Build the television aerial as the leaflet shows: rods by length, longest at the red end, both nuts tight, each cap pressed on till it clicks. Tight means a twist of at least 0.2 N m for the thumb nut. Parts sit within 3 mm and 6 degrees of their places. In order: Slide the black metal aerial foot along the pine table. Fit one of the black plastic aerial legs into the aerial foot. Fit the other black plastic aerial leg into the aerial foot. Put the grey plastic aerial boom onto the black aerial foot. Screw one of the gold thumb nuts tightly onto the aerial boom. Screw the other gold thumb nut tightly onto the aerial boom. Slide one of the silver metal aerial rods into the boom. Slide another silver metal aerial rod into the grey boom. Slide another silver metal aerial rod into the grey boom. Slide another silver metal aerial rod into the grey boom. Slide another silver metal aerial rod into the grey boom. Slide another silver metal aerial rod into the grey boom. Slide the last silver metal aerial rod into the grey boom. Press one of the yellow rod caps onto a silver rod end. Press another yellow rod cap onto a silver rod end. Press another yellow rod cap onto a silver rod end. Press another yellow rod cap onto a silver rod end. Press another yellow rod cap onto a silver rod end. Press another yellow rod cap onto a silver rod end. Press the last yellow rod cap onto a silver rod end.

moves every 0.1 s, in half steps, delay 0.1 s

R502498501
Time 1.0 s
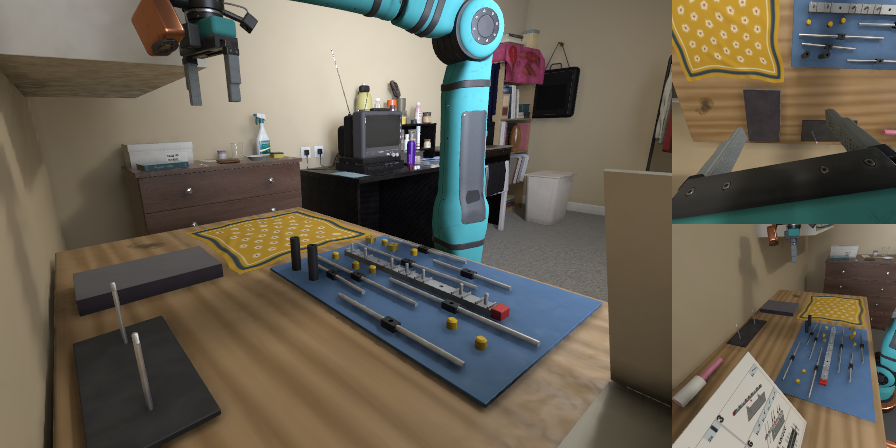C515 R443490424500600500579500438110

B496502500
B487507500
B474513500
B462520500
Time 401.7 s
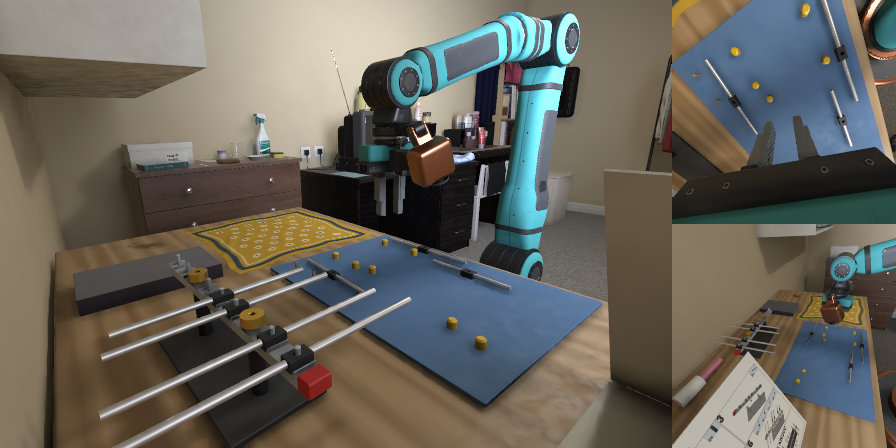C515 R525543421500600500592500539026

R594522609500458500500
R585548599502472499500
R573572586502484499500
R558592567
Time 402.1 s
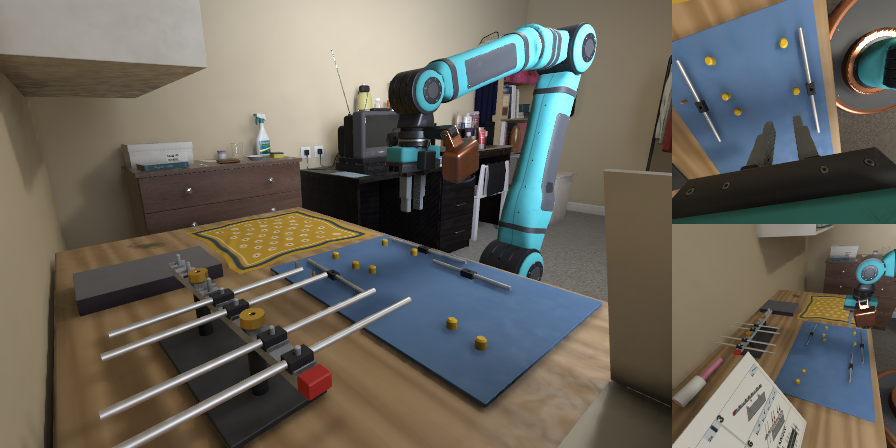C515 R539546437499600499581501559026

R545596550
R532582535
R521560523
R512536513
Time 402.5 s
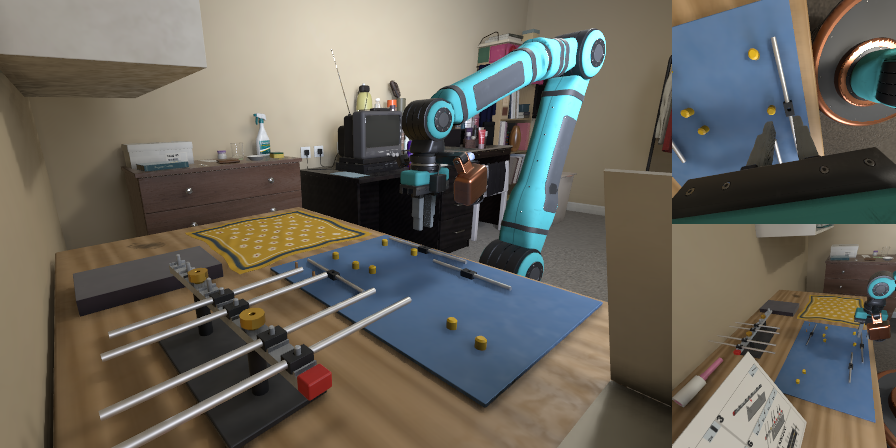C515 R546560446499600500579500561026

hold
hold
hold
hold
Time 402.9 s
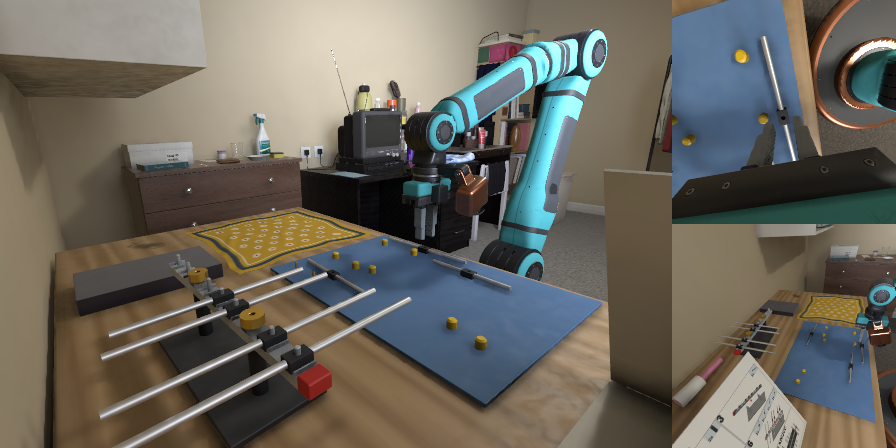C515 R548565448500600500579500561026

hold
hold
hold
R499498502
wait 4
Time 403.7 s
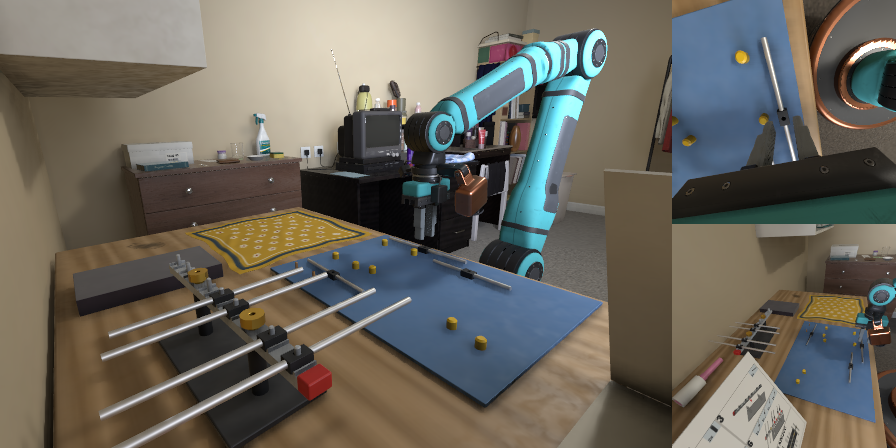C515 R547565448500600500579500561026

R502502499
R502506499
R502510499
R502514499
R502514499
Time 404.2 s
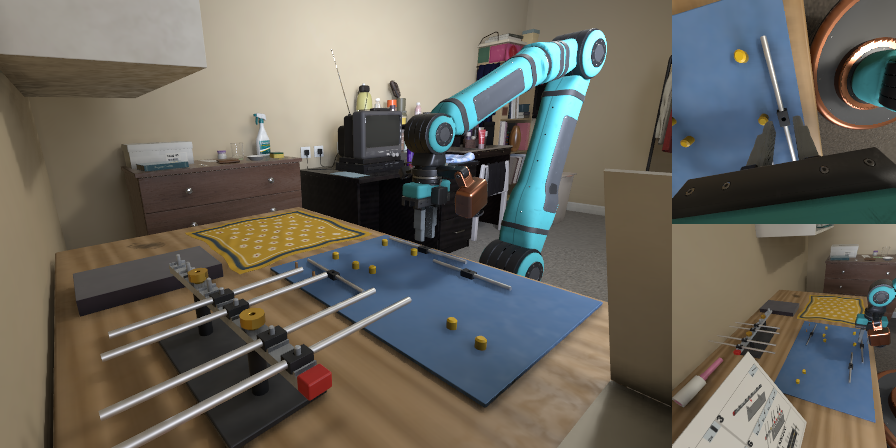C515 R547566448500600500579500561026

R502516499
R502514499
R502514499
R504514499
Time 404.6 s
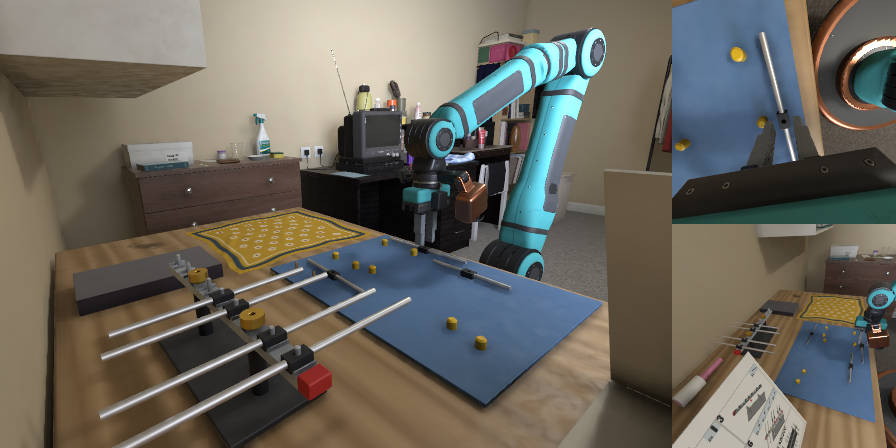C515 R548569447500600500579500561026

R504514501
R502516501
R502516501
R502516499
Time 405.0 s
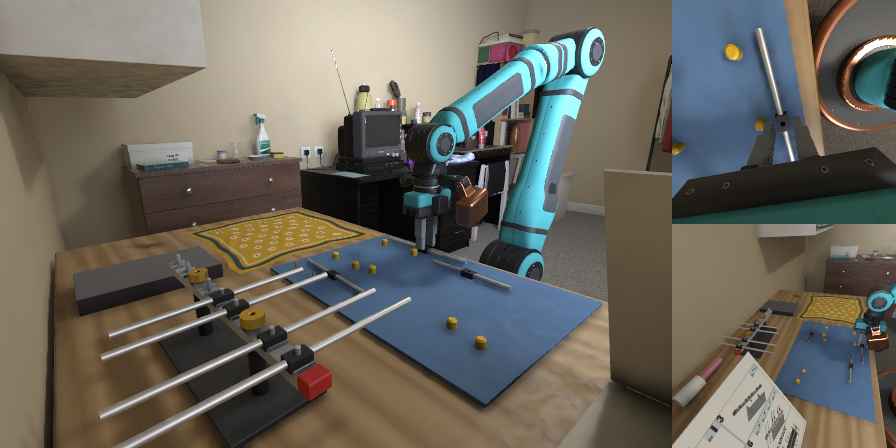C515 R548571447500600500579500561026

hold
hold
hold
hold
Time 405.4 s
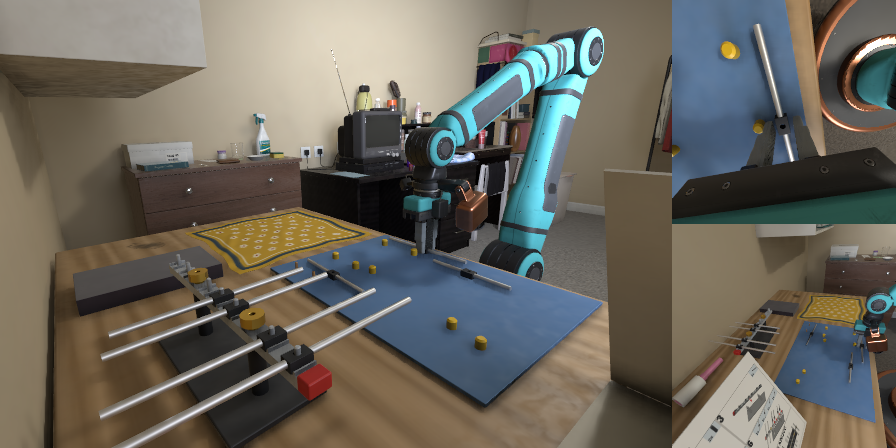C515 R548573447500600500579500561026

R501498502500500500474
hold
hold
hold
hold
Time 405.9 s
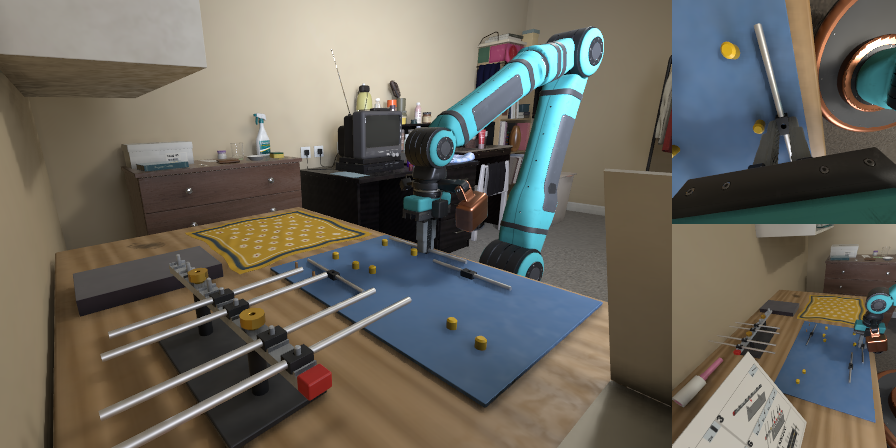C515 R548573447500600500579500561015

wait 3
R502488501
R502474501
R502448499
R502422499
R500394500
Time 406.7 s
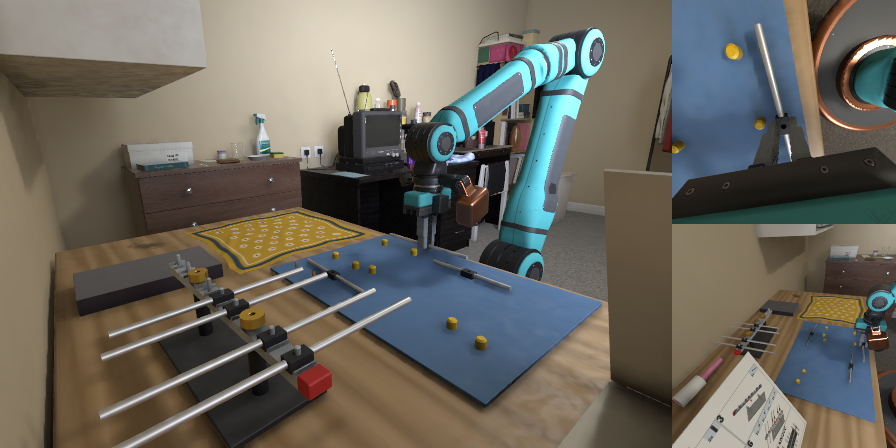C515 R548569447500600500579500561015

R500374500
R495362495500508500500
R486362485500518500500
R465386464500530500500
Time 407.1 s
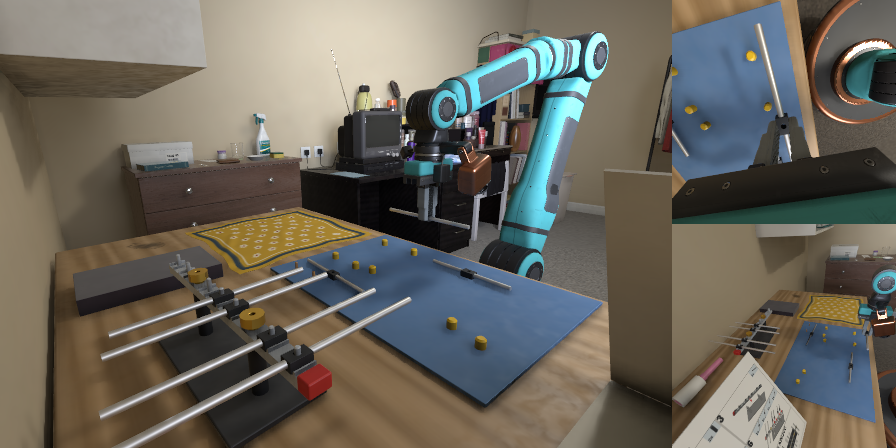C515 R548551446499600500580500560015

R441416442499540498500
R422450426499546498500
R412476418499550498500
R412490418500550500500
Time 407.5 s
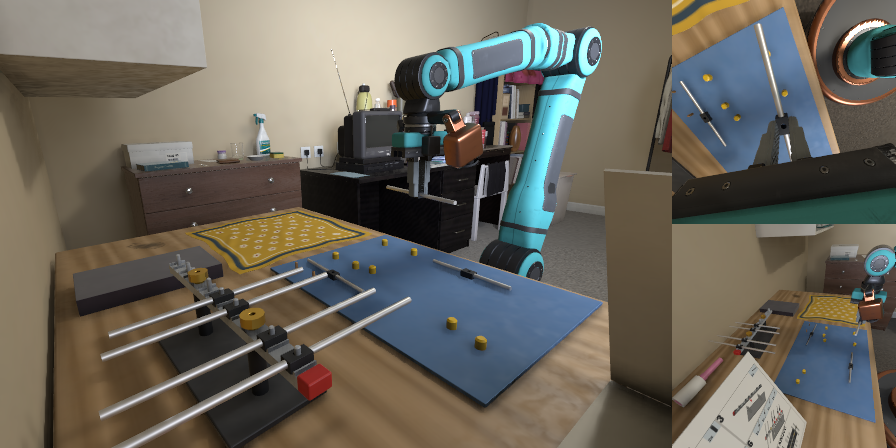C515 R539538438500600500590500543015

R415496422500550500500
R417498425501550502500
R420498426499552502500
R420498426499552502500
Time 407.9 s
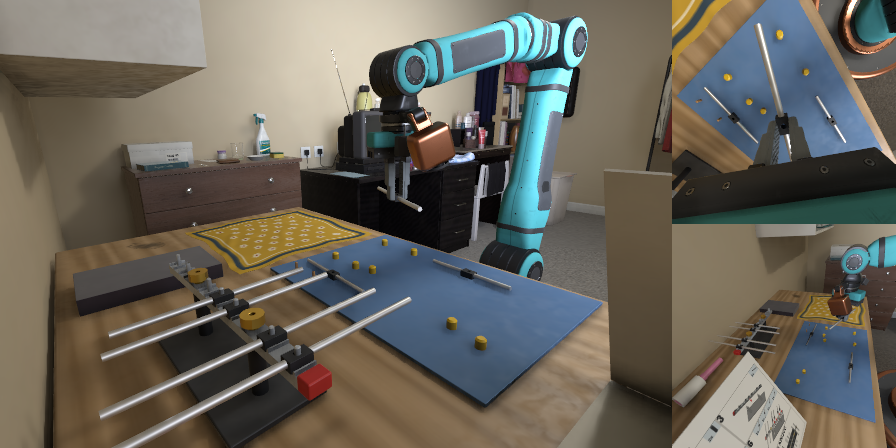C515 R526538426501600501598499518015

R422496428499552502500
R423496430498552501500
R423496430500552500500
R421496430500552500500
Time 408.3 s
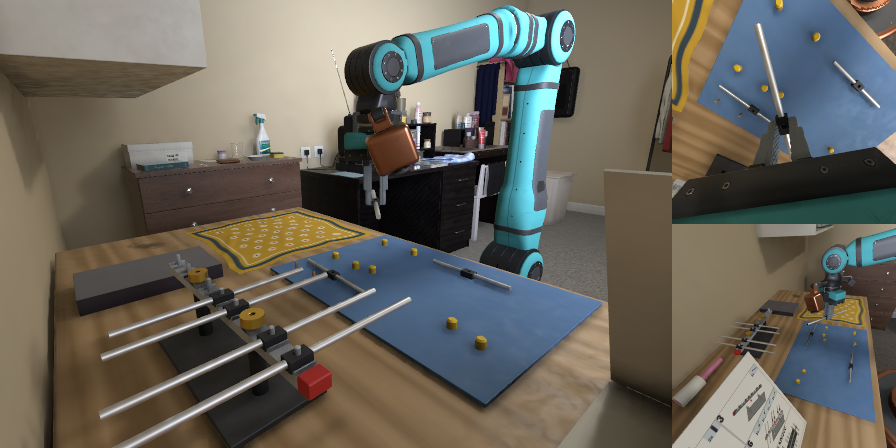C515 R514537416500600500600500491015

R419498429500550500500
R418498427501550502500
R419498423499550502500
R418498419499552502500
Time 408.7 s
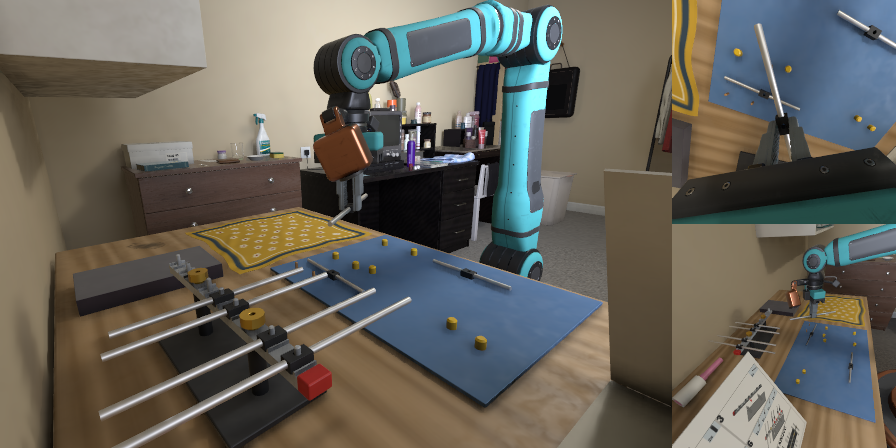C515 R502537405501600501594500465015

R417498415499552502500
R413498410500552500500
R408498407500550500500
R403498404500546500500
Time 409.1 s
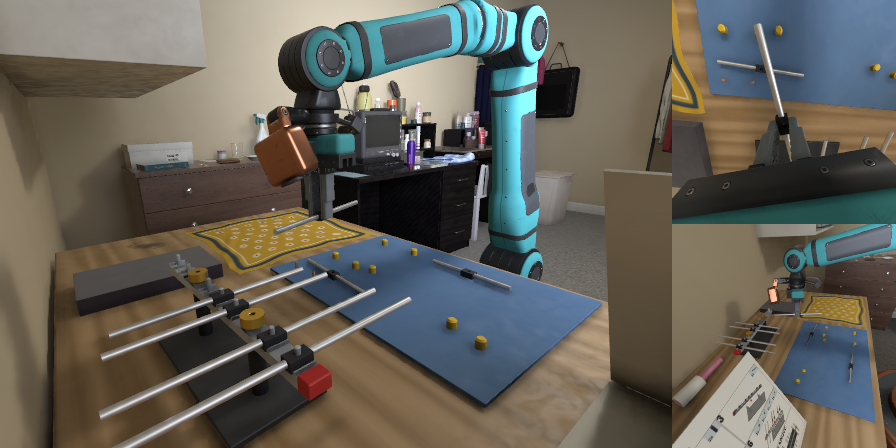C515 R489537392500600500581500441015

R402496404500542500500
R397496404499530502500
R395498404
R395500404
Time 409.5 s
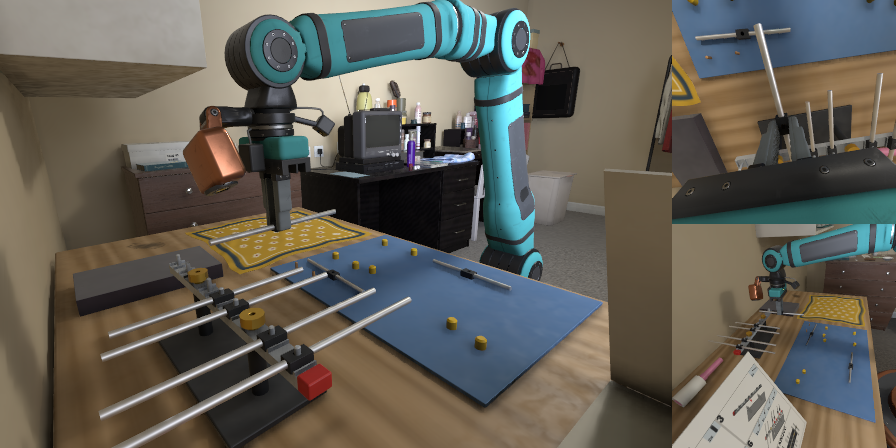C515 R474537378501600500567500426015

R398504405
R411520416
R428536433500500500500
R454544459
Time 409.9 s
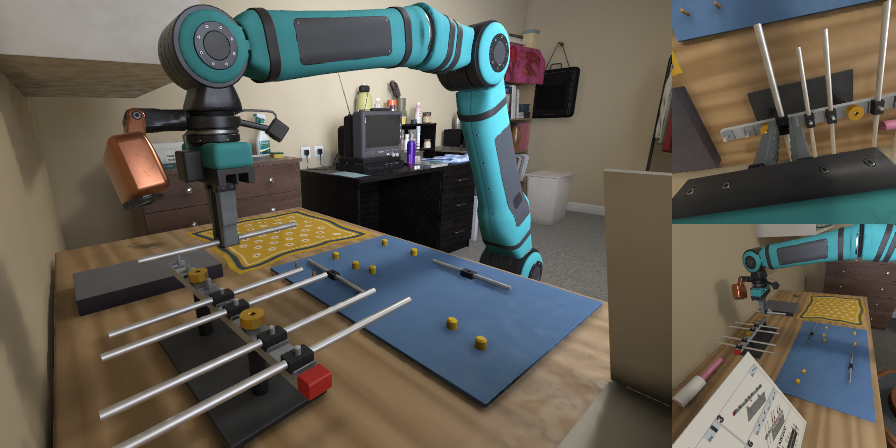C515 R458539364500600500565500424015

R476540480
R492526494
hold
hold
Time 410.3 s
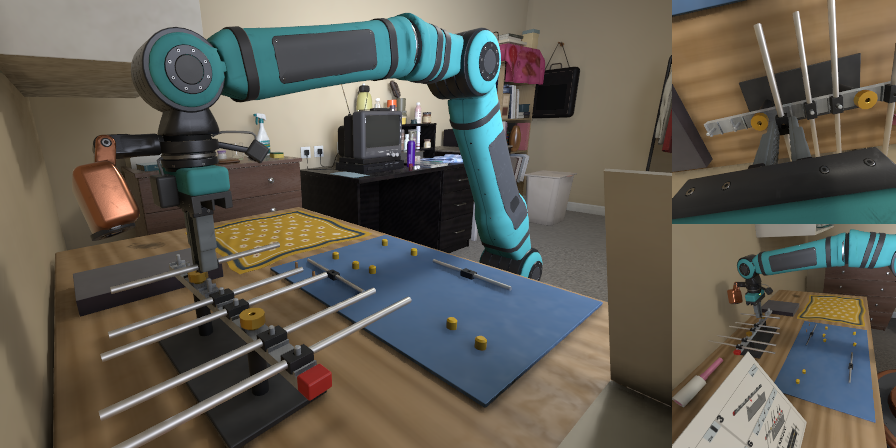C515 R454545360500600500565500424015

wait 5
R504496499
hold
hold
R503500497
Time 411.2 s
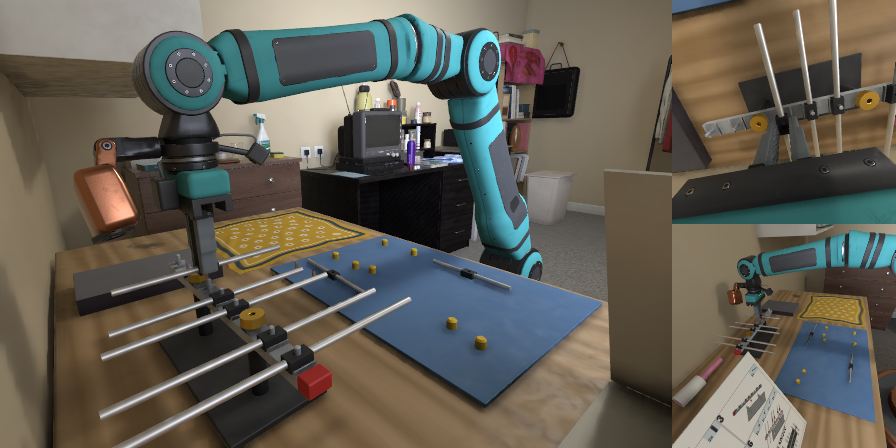C515 R454545360500600500565500424015

R503504495
R503506495
hold
hold
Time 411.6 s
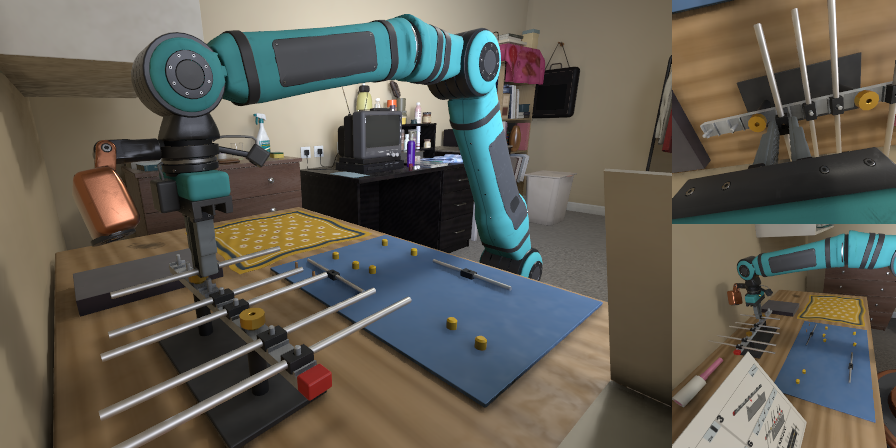C515 R454546360500600500565500424015

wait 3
R502498501
R502500501
hold
R502502501
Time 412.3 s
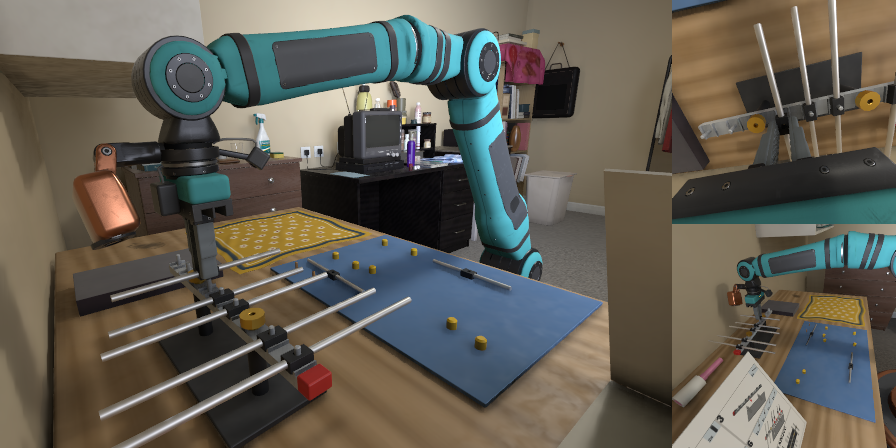C515 R454546360500600500565500424015

R502504501
R502504501
R502506501
R502506501
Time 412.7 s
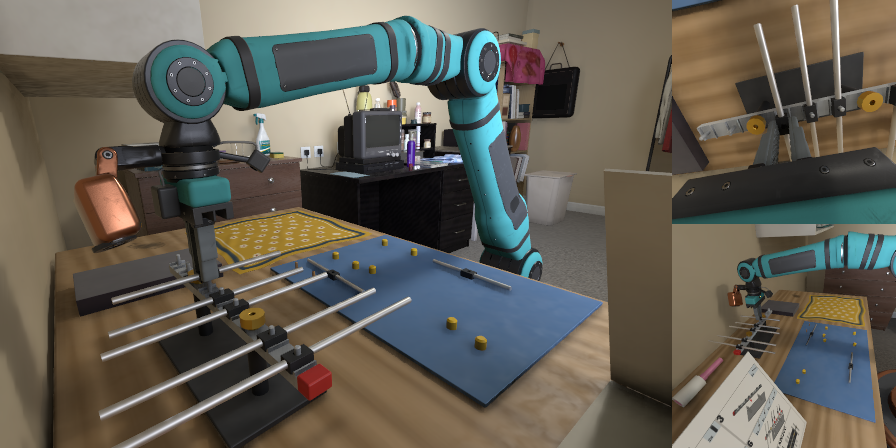C515 R454547360500600500565500424015

R502506501
R502506501
R502506501
R502506499
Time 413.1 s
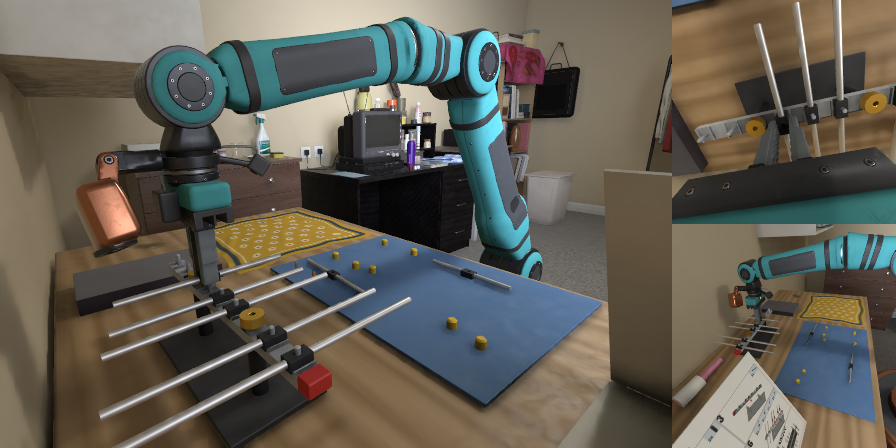C515 R454549360500600500565500424015

R502506499
R502506501
R504506501
R504506501
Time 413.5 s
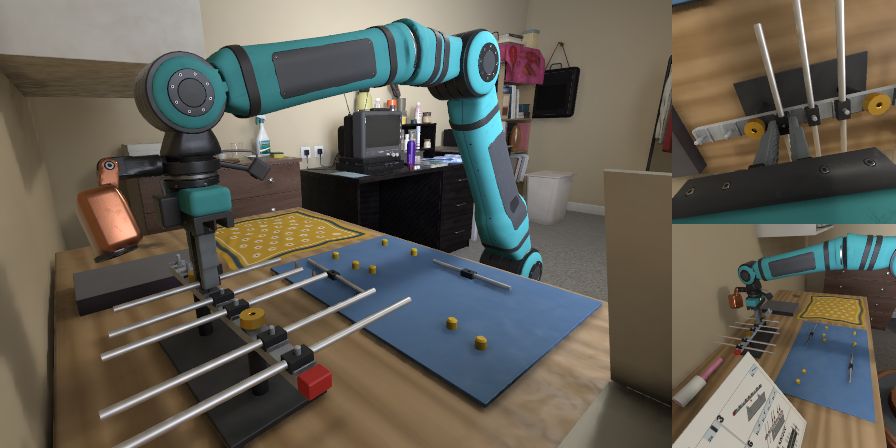C515 R454550360500600500565500424015

R502506499
R502506499
R502506501
R502506501
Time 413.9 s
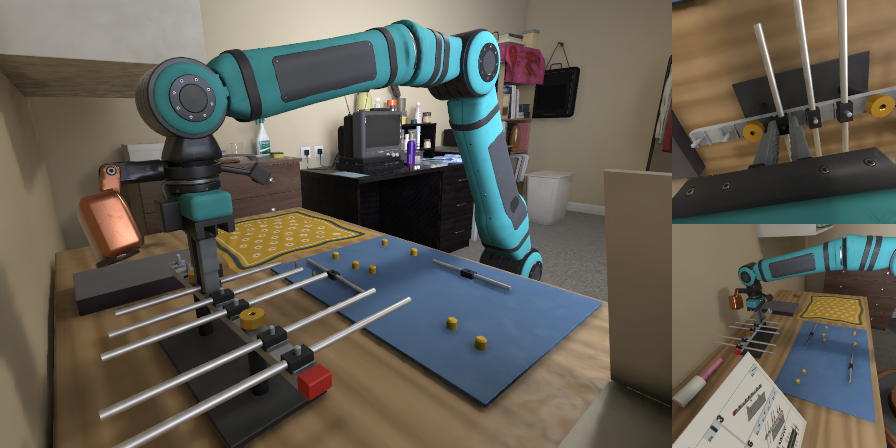C515 R454552360500600500565500424015

R502506501
R502508501
hold
R502498499
R502498501
hold
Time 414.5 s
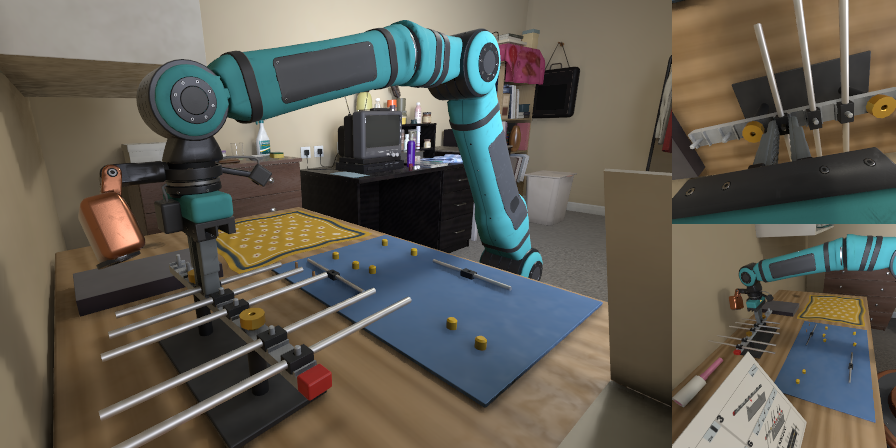C515 R454552360500600500565500424015

hold
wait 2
R502498501500500500514
R502498501500500500511
hold
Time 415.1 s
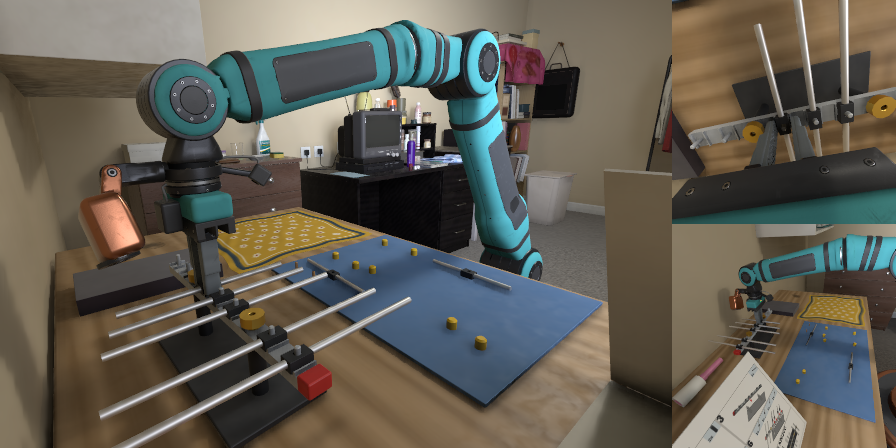C515 R454552360500600500566500424027

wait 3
R504486499
R502472501
R502448501500498500500
R506426507500494500500
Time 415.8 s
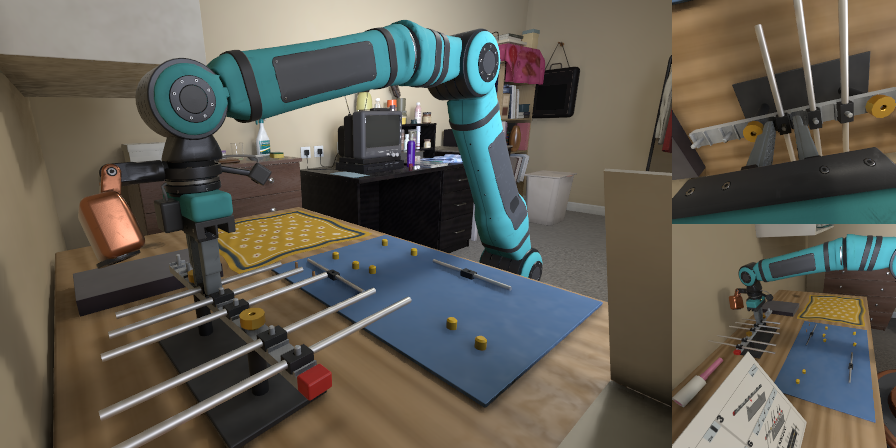C515 R454551360500600500566500424026

R519424526500482500500
R535432546500468500500
R548458562500458500500
R554480568500452500500
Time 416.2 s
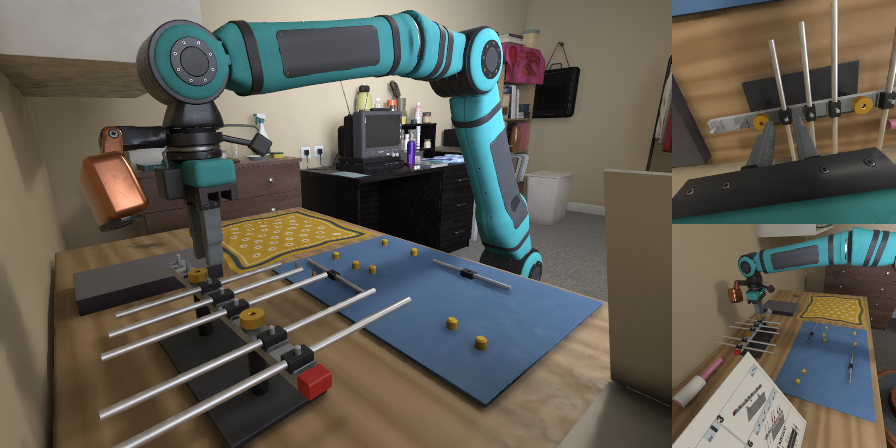C515 R456541363500600500570500429026

R553498566500450500500
R551504565500448500500
R548506562500448500500
R547506560500448500500
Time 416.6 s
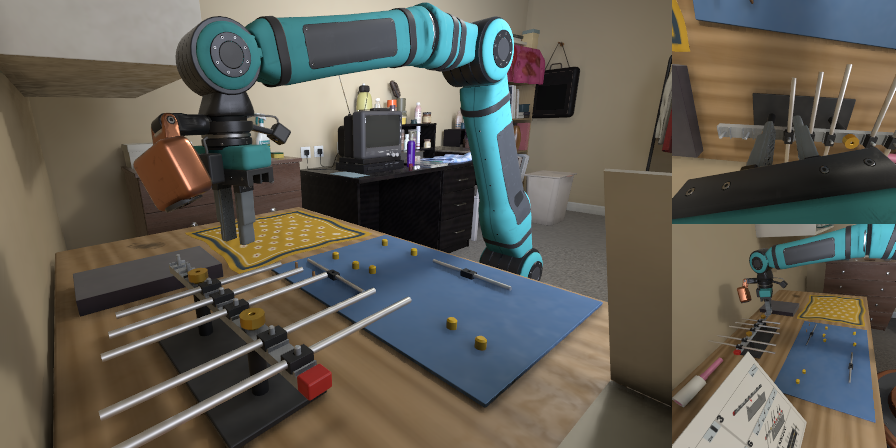C515 R463539372500600500586500449026

R547506560500450500500
R545506558500450500500
R545506558500450500500
R544506556500448500500
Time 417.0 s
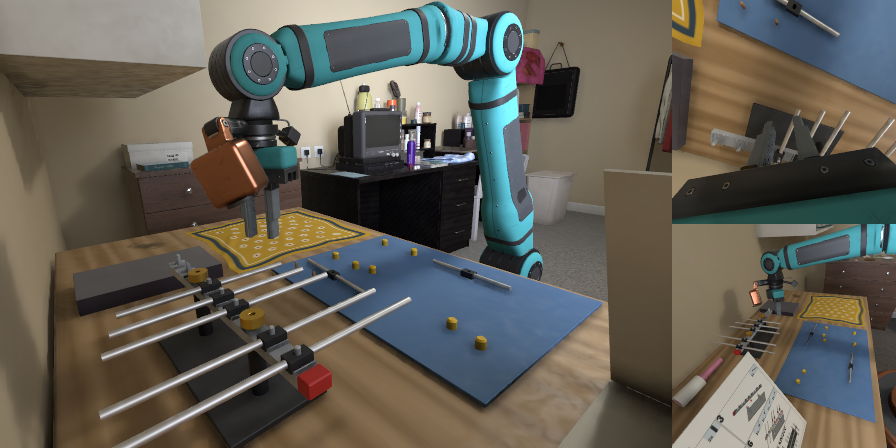C515 R470541381500600500596500474026

R544506556500448500500
R546506556500448500500
R547506558500450500500
R547506560500450500500
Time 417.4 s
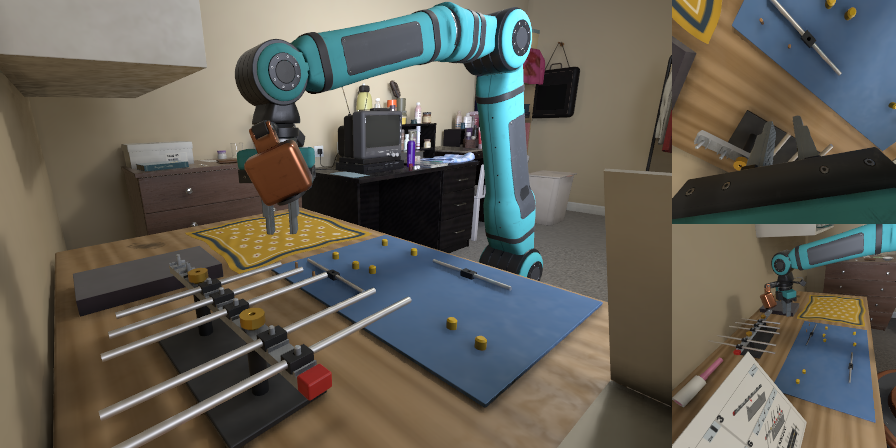C515 R476542390500600500600500500026

R546506562500450500500
R546508564502450499500
R549516565502450499500
R551528567502450499500
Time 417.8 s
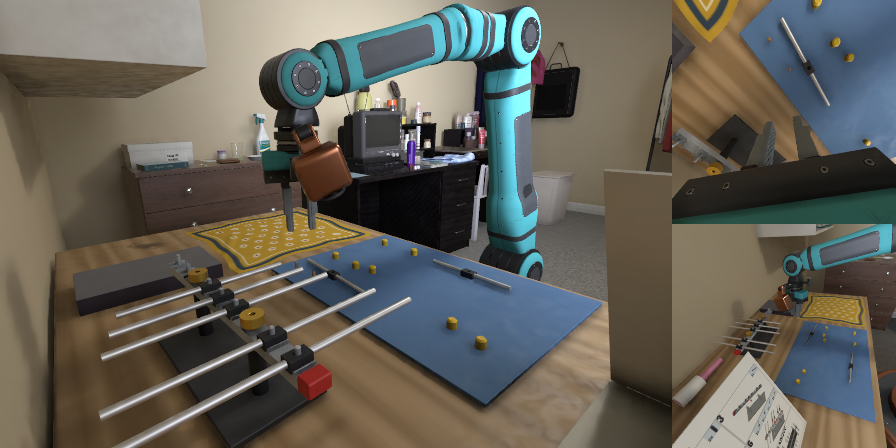C515 R483543399500600500596500526026

R551550565500452500500
R548572562500458500500
R541588553500472500500
R532594543500484500500
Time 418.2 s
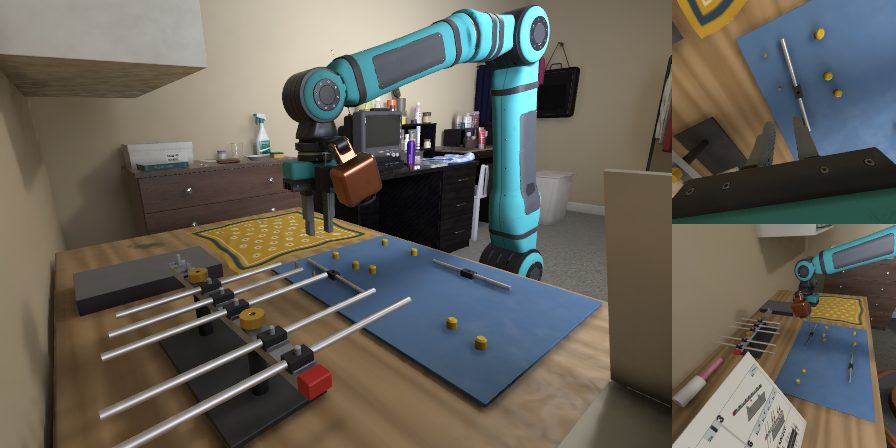C515 R490550408500600500587500550026

R525580531
R516558521
R511534511
hold
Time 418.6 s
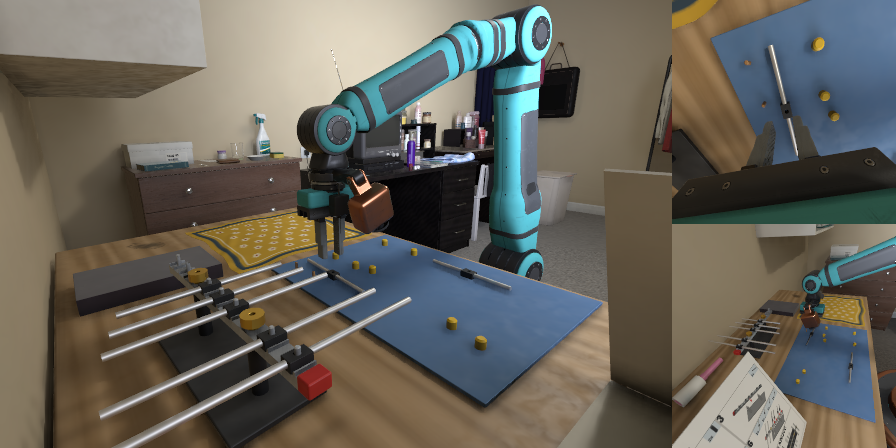C515 R494563414500600500583500556026

hold
hold
hold
R502504501
R502512501
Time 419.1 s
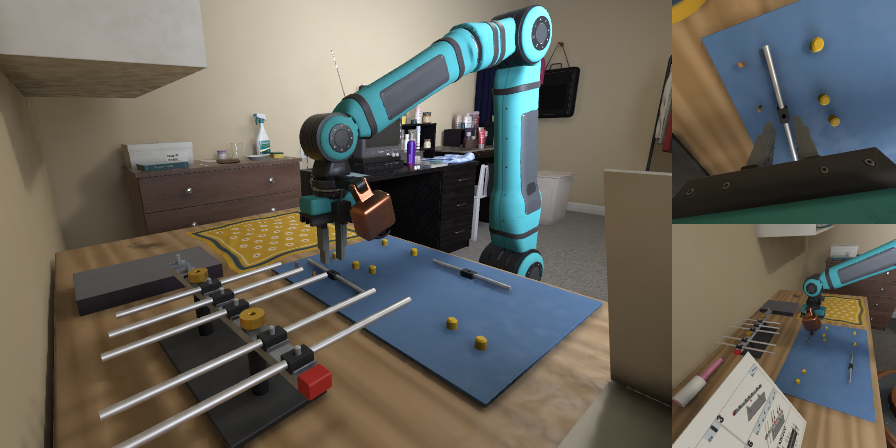C515 R495565414500600500583500556026

R501526502
R501538502
R501540502
R501532502
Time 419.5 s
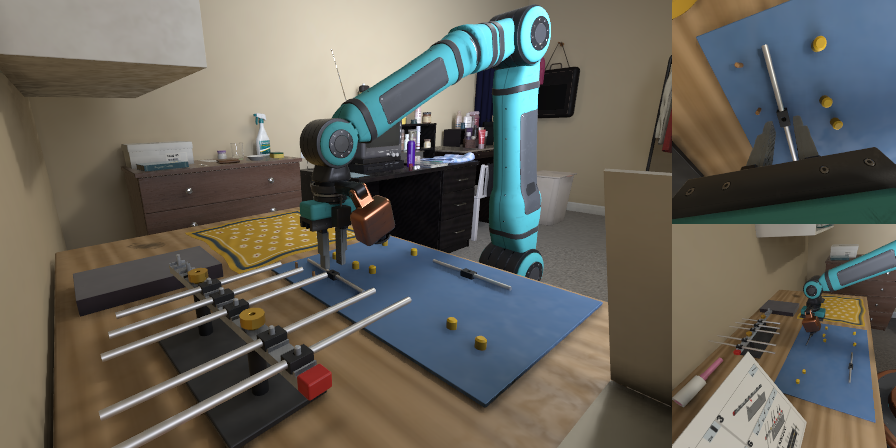C515 R495568415500600500583500556026

R501518502
hold
R502502501
hold
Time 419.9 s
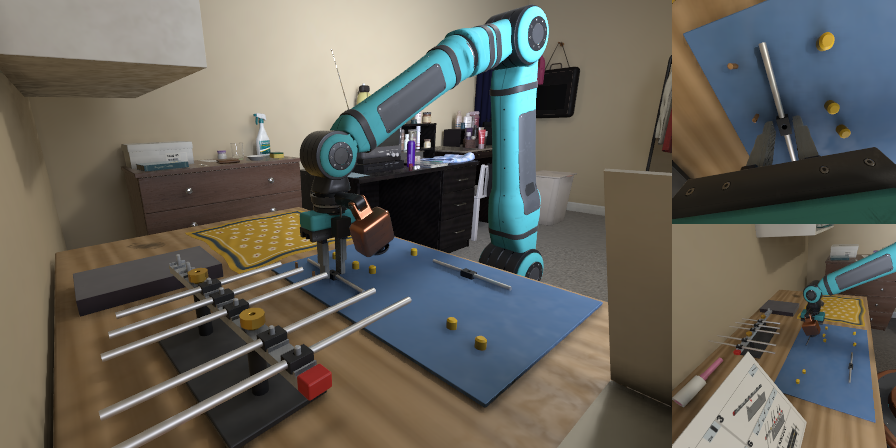C515 R495572415500600500583500556026

hold
hold
R502498499500500500474
hold
hold
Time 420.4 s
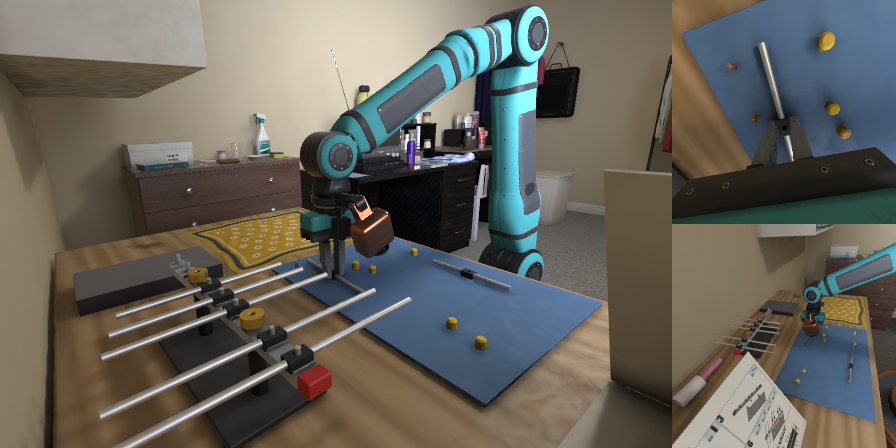C515 R495573415500600500583500556015

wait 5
R502488501
R502474501
R502446501
R502418501
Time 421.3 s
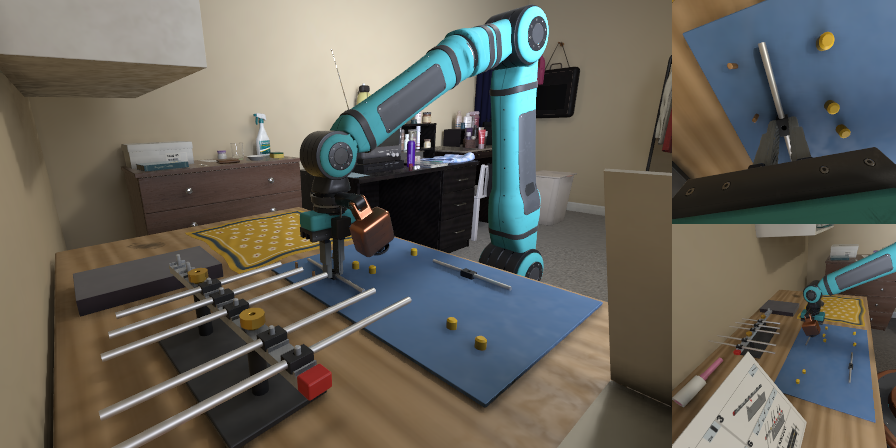C515 R495572415500600500583500556015

R500392500
R500374500500506500500
R498374499500518500500
R495378495500532500500
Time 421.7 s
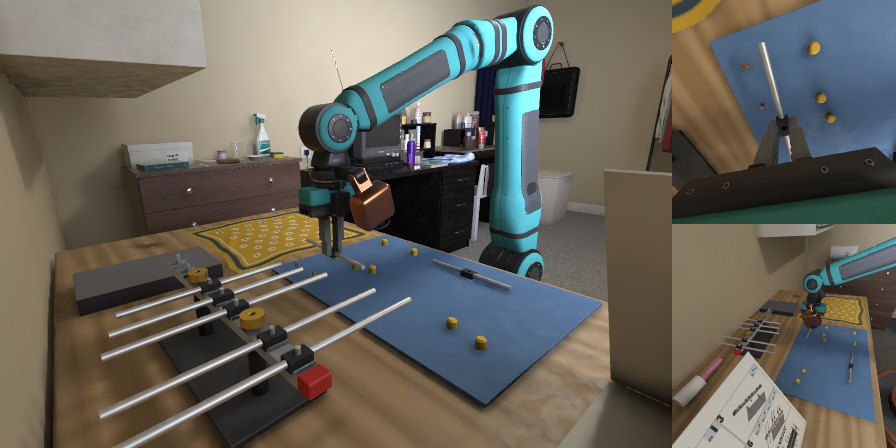C515 R494559415500600500583500555015

R482396488500544500500
R470416479500548500500
R459440470502552499500
R451460464500552500500
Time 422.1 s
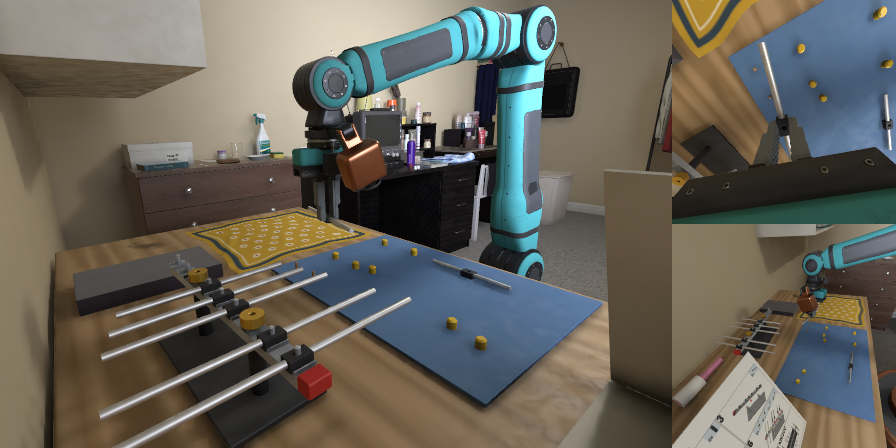C515 R492542413500600500592500539015

R447476458501552502500
R445486457501552502500
R445492457501552502500
R445494457500552500500
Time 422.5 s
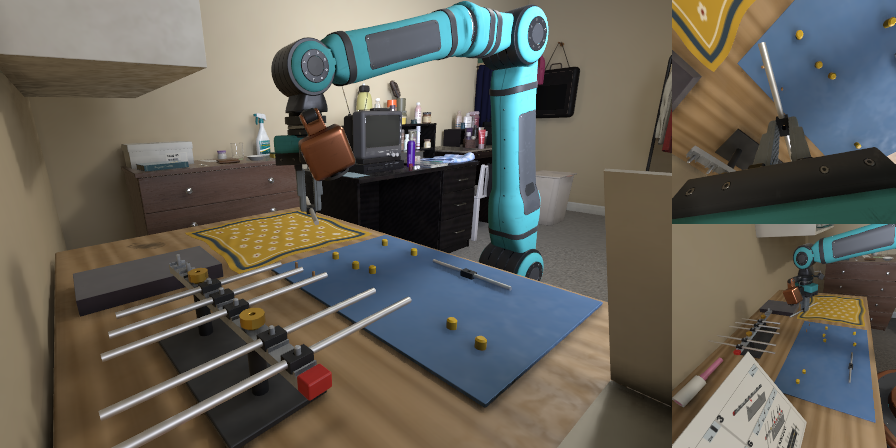C515 R485537408500600500599500513015

R445496457500552500500
R447496456500552500500
R447498456500552500500
R447498456499550502500
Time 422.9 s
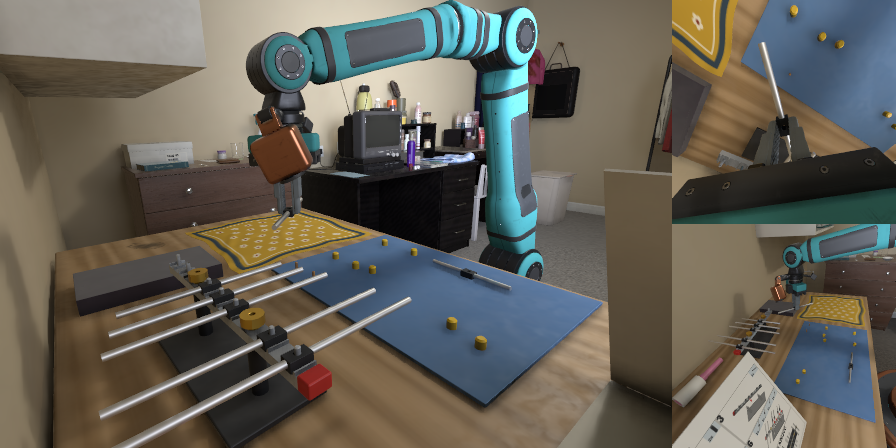C515 R476537401501600501599499486015

R444498455499550502500
R442498456501550502500
R440496454500552500500
R440496454500552500500
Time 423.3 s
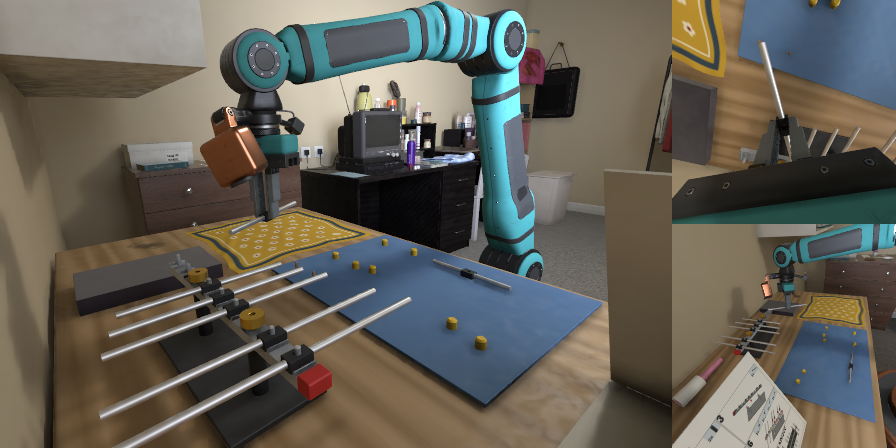C515 R467537394500600500592500460015

R437496451500552500500
R433496446501550502500
R421498438501546502500
R413502432501538502500
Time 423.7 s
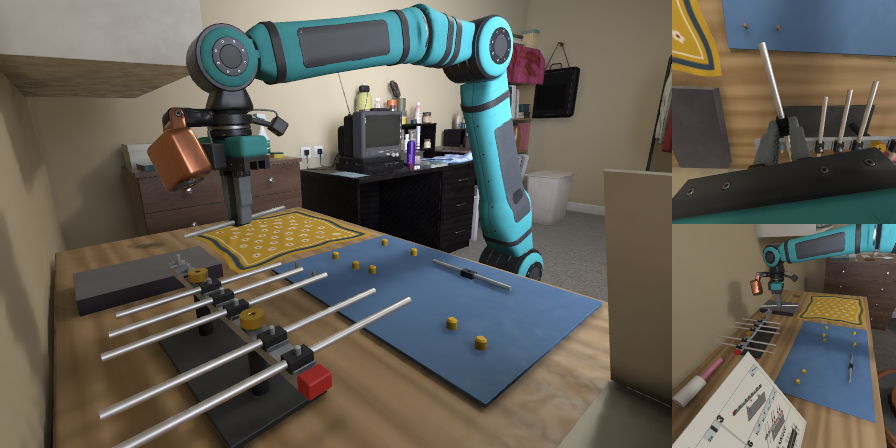C515 R457537387501600500578500437015

R417518438498526501500
R428536447
R454544467
R476542482
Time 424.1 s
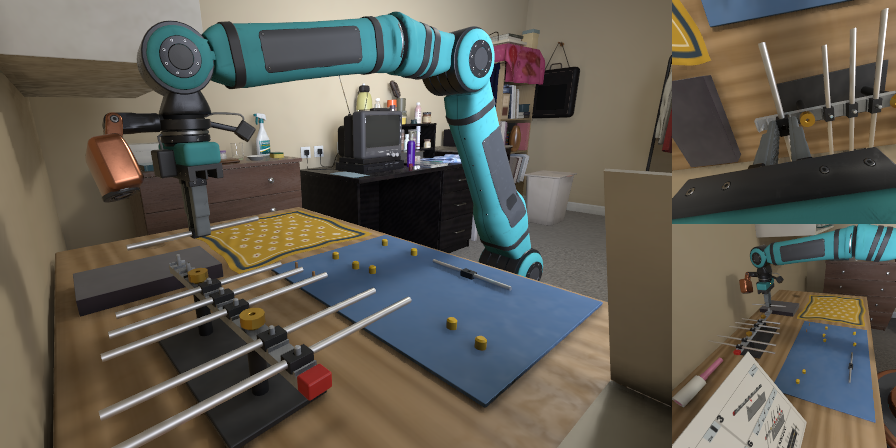C515 R445539378501600500566500425015

R492528492501500502500
R499512498
hold
hold
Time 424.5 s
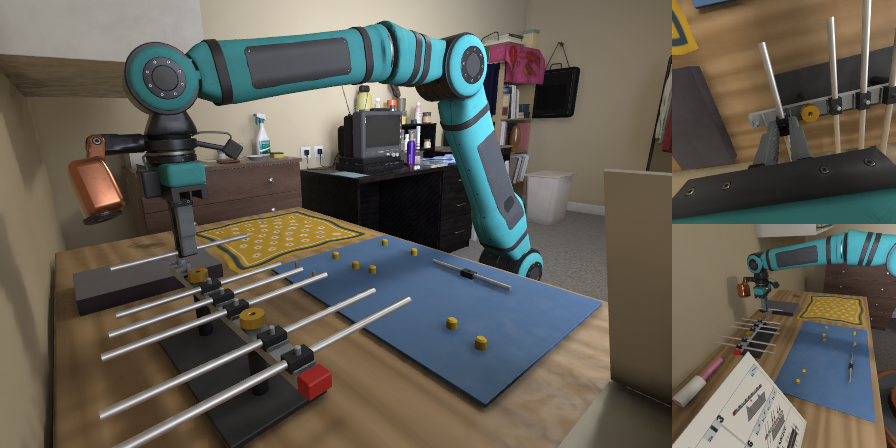C515 R441544375500600500565500424015

hold
R502502499
R504506499
hold
R504504499
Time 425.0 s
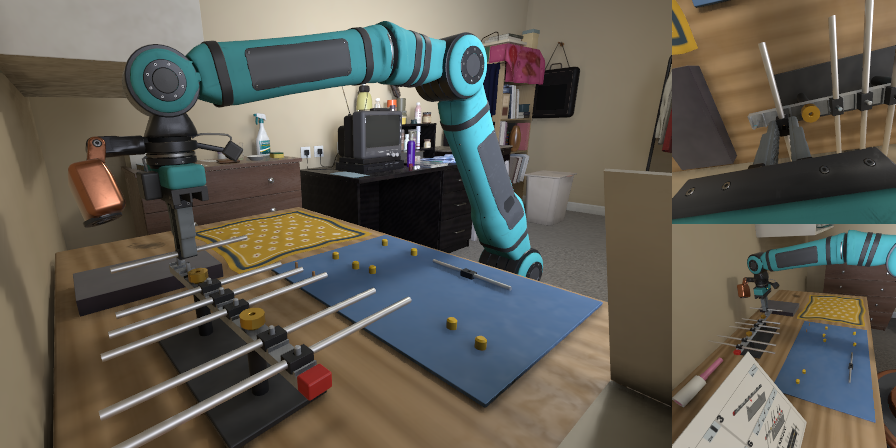C515 R441545375500600500566500424015

hold
hold
hold
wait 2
R502498499
